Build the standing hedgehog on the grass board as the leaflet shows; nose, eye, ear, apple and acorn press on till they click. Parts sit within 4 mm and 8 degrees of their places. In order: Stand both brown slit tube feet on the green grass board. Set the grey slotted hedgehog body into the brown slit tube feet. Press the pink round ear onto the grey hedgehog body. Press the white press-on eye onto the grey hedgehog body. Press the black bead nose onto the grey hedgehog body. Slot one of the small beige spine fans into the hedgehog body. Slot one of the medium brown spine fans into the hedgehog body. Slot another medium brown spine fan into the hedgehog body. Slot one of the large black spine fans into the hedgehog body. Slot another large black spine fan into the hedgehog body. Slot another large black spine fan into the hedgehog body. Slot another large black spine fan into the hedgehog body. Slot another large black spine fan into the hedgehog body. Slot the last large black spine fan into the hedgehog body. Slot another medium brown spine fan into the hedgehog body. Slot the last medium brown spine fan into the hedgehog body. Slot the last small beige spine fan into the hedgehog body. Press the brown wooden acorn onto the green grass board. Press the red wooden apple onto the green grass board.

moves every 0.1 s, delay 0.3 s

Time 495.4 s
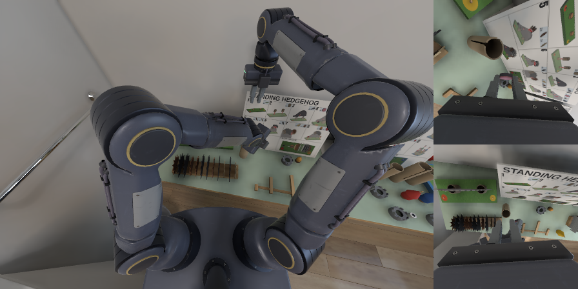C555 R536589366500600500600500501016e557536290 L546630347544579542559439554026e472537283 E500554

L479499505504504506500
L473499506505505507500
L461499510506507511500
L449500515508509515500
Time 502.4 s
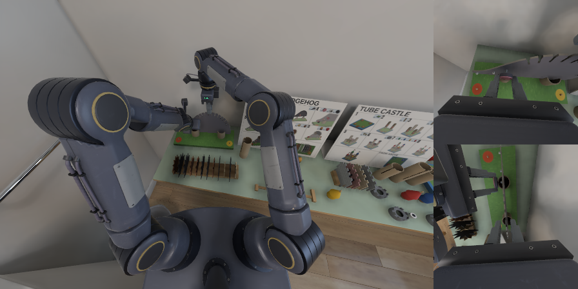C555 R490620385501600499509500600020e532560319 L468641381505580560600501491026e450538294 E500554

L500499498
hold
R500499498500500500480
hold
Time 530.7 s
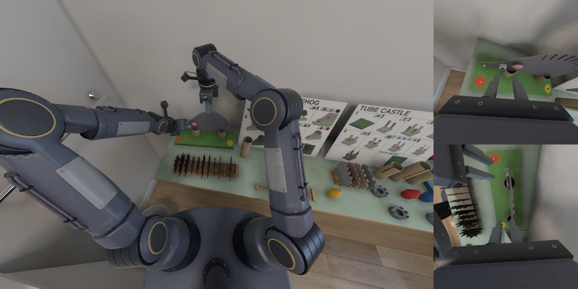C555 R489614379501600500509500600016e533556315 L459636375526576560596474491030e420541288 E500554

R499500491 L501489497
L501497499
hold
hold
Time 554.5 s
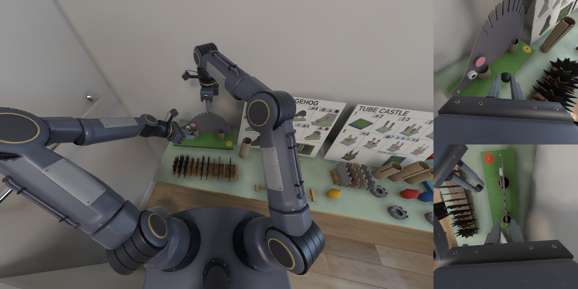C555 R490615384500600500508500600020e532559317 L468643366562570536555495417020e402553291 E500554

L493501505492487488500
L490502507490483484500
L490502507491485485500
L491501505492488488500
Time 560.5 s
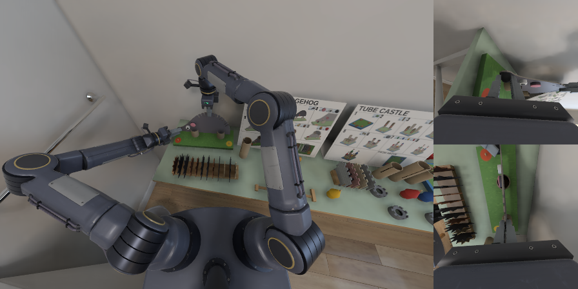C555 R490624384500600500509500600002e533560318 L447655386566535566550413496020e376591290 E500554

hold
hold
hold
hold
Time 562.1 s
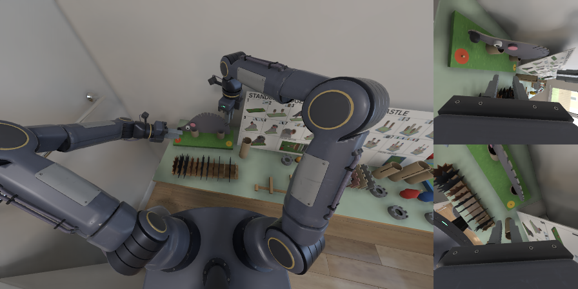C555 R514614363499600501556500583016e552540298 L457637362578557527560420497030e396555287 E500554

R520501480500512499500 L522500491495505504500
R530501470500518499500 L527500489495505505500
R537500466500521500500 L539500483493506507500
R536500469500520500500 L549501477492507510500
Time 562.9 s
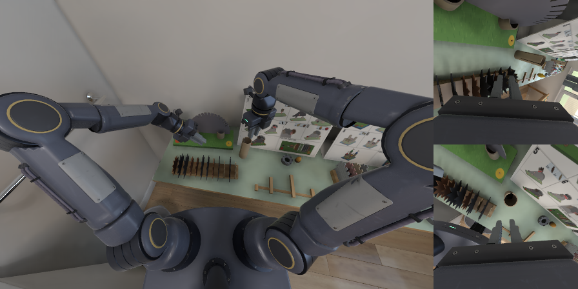C555 R537614342500600501588500548016e567532275 L487636349566575495575434500013e413548296 E500554

R529502472500518500500 L519500489501500509500
R541502465500523500500 L528501484501501514500
R546502460499526500500 L538502479503502520500e545489500
R543502460499525500500 L542502477505502525500e556490498
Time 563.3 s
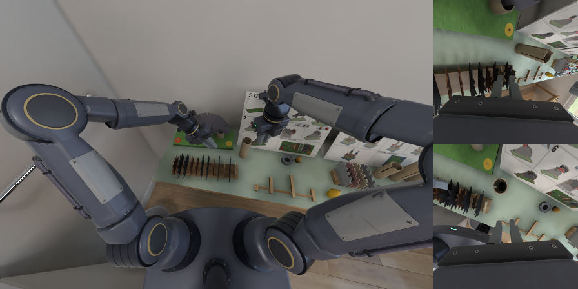C555 R545615335499600500595500531016e572532267 L497637344556582491583444500013e423545298 E500554

R536501466500522499500 L542503475506502527500
R527501474500517499500 L540504475506502527500
R515500485499510500500 L530509480505501521500
R505500494499504500500 L518517489503501512500
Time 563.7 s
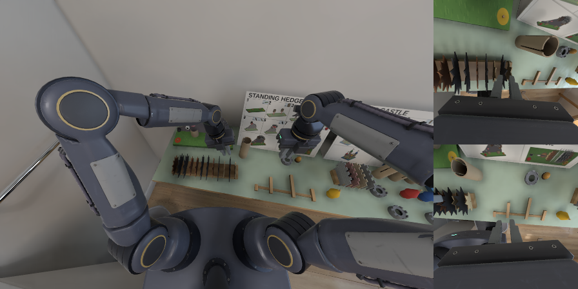C555 R564616318499600500600501494016e581534248 L513638335526596495596473495013e442540297 E500554

L507517496502501505500
hold
R499499499 L499501498500500500500
L499499498
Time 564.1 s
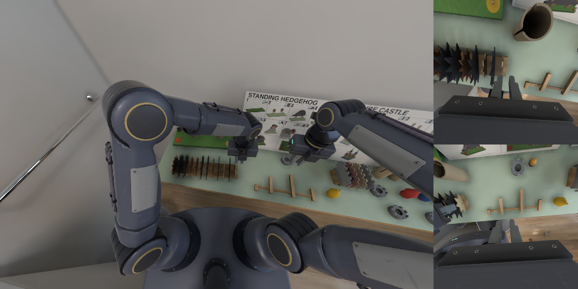C555 R570616313499600500598501481016e583537239 L524643329500600500600500493013e466541296 E500554

hold
R499499499
hold
R498498499 L498499499
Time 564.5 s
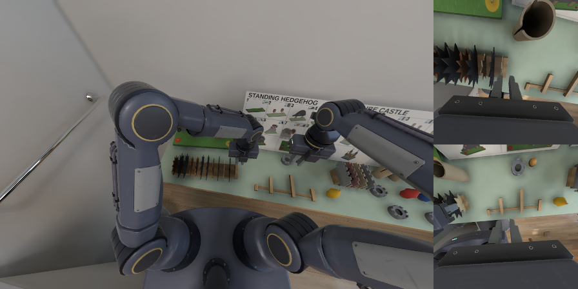C555 R570616313499600500598501481016e583537239 L525644328499600501600501492013e468542297 E500554

R497498499 L497499499
R498499499
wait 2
L494503499
L490508498
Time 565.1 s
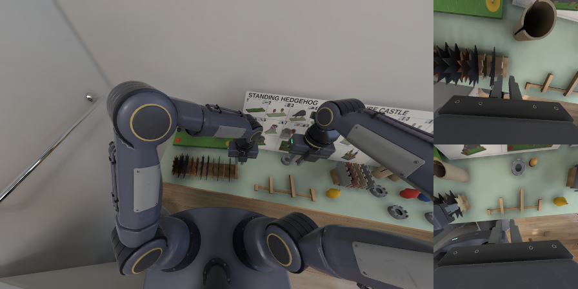C555 R569616313499600500598501481016e583537239 L524644328500600500600501492013e468541296 E500554

L492516498
L497521499
L499521500
L499517499500501500487
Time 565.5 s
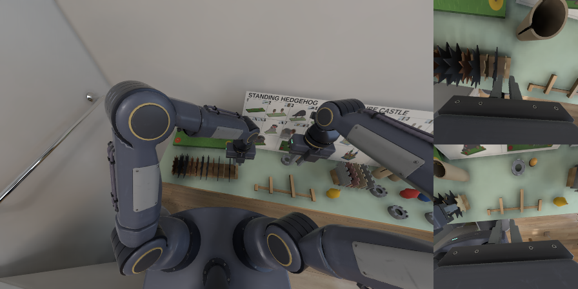C555 R569616313499600500598501481016e583537239 L522647328500600501600500493013e467541297 E500554

L499509499
L499502499
hold
hold
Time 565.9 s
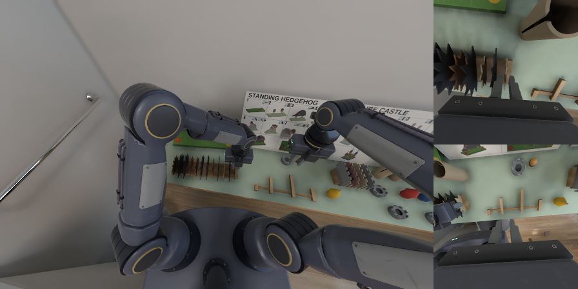C555 R569616313499600500598501481016e583537239 L522655328499600500600501492013e470544300 E500554

hold
L499497499
L498486499
L498473499
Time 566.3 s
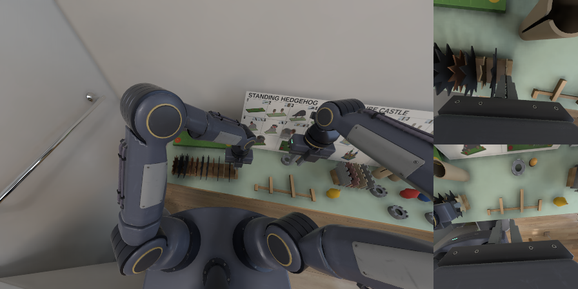C555 R569616313499600500598501481016e583537239 L522656328499600500600501492001e470545300 E500554

L499461499
L499454500500500500500
L497450502500500498500
L494448504500500497500
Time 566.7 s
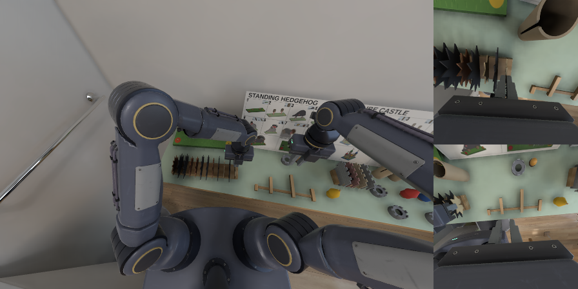C555 R569616313499600500598501481016e583537239 L521648328500600500600500492001e468542298 E500554

L489447509499500495500
L484448516499500493500
L475459527499500491500
L467472535499500491500
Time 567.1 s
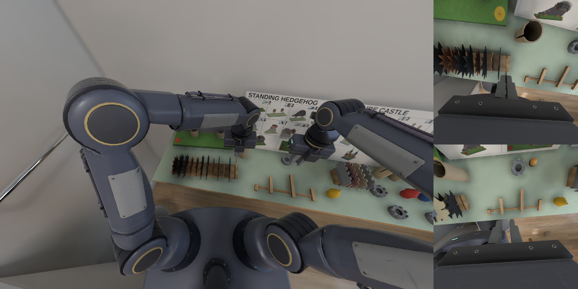C555 R569616313499600500598501481016e583536239 L520625330503600500600497492001e459537291 E500554

L460485540499500491500
L459494540500500492500
L459497541500499492500
L458498542500499492500
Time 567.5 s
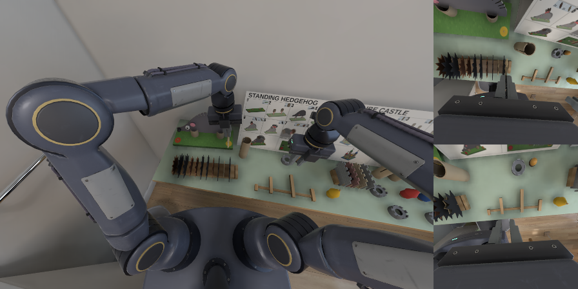C555 R570616313499600500598501481016e583537239 L508609343517599499598483492001e446535289 E500554

L459498541500500492500
L460498540500500493500
L460499540500500493500
L462500539500500493500
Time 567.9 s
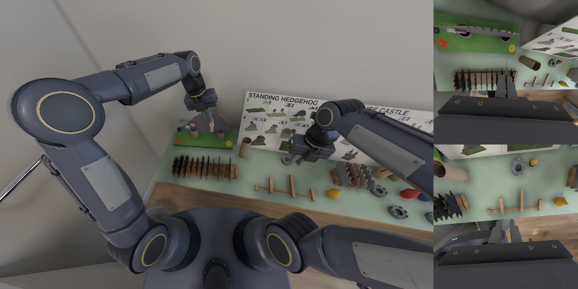C555 R570616313499600500598501481016e583537239 L490608361529596498595471492001e437538294 E500554

L470500531500500494500
L478499523500500495500
L487499514
L492503509500500499500
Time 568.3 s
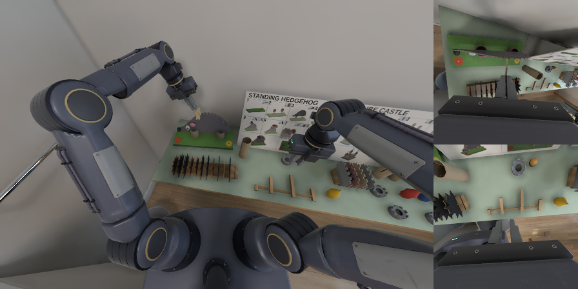C555 R570616313499600500598500481016e584537239 L473608379539592498592461492001e432546303 E500554

L499510506500500499500
L503515504
L504510502
hold
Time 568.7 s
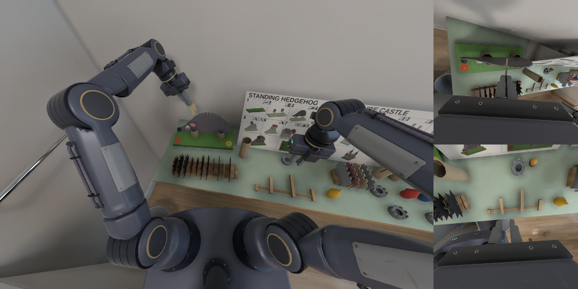C555 R570616313500600500598500481016e583537239 L468609385542590497590457492001e430551309 E500554

L500500498
hold
L500500499
L502505500
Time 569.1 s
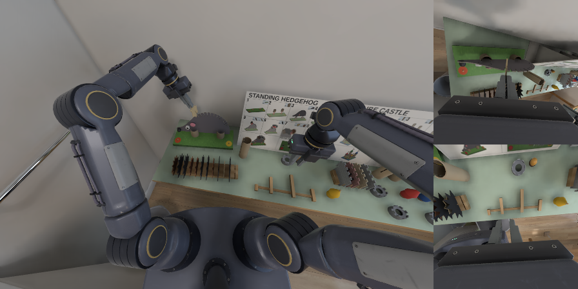C555 R570616313500600500598500481016e583537239 L469613386543590497590457492001e430553311 E500554

L504510500
L505511500
L505510500
hold
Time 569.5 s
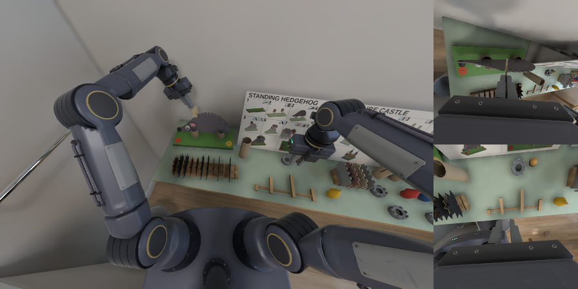C555 R570616313500600500598500481016e583537239 L470615386543590497590457492001e430553311 E500554

hold
hold
L500500498
L501502498
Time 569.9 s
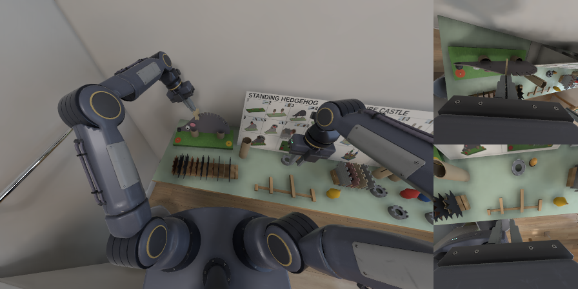C555 R570616313500600500598500481016e583537239 L471618387543590497590457492001e431554312 E500554

L502503498
L502503498
L502503499
L501504499
L502504499
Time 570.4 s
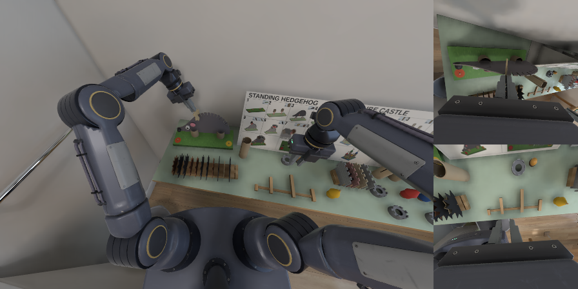C555 R570616313500600500598500481016e583537239 L472619386543590497590457492001e431554312 E500554

L502504499
L502503499
L502503499
L503504499
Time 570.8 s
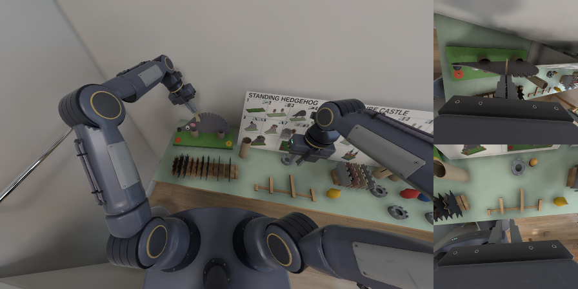C555 R570616313500600500598500481016e583537239 L473621386543590497590457492001e431554313 E500554

L503504498
L502503498
hold
hold
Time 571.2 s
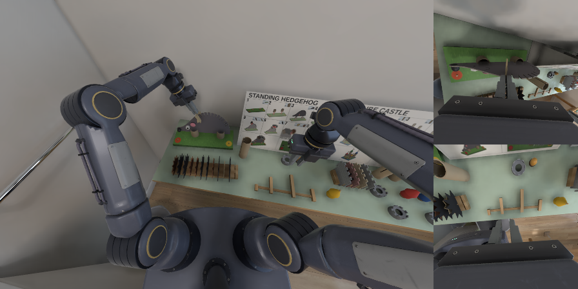C555 R570616313500600500598500481016e583537239 L474623386543590497590457492001e431554313 E500554

hold
L500500499500500499514
L500499499500500499507
L500499499
hold
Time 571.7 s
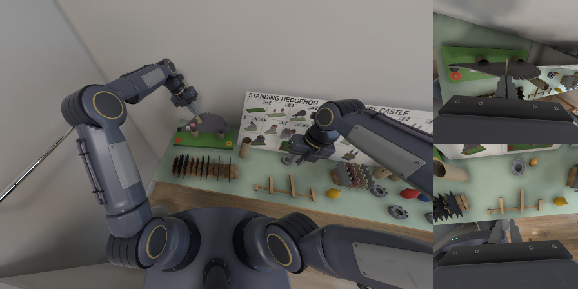C555 R570616313500600500598500481016e583537239 L474624386543590497590457492001e431554313 E500554

hold
hold
L497494499
L492484499
